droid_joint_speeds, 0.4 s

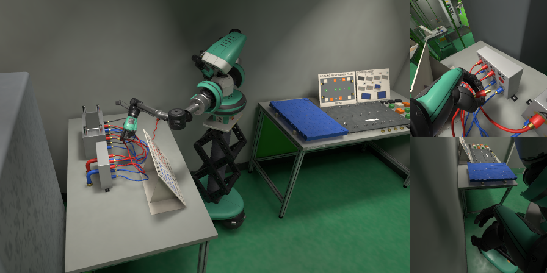R joints -13 139 30 137 -50 100 51, 250 -291 1140, 26 -42 -87, -94 -30 -13, 29, tips 15 25 124, 24 69 125, 6 68 125, -10 40 66, -21 39 59. L joints 113 91 -116 109 -133 105 -36, 372 587 1035, 26 25 -93, 56 -83 -6, 13, tips 15 -32 124, 23 -60 125, 6 -60 125, -10 -43 56, -22 -42 51. Torso joints 322. Base. Camera -660 1737 2093, 33 -76 -56, -89 -45 8

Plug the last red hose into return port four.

[0.00, 0.00, 0.00, 0.00, 0.00, 0.00, 0.00, 0.70, 0.000, 0.000, 0.000, 0.000, 0.000, 0.000, 0.000, 0.000, 0.000, 0.000, 0.000, 0.000, 0.000, 0.000, 0.000, -0.14, -0.11, -0.07, -0.29, 0.17, -0.05, 0.28, 0.99, -0.003, 0.000, 0.000, 0.001, 0.000, 0.000, 0.000, 0.000, 0.000, 0.000, 0.000, 0.000, 0.000, 0.000, 0.000, 0.000, 0.000, 0.000, 0.000]
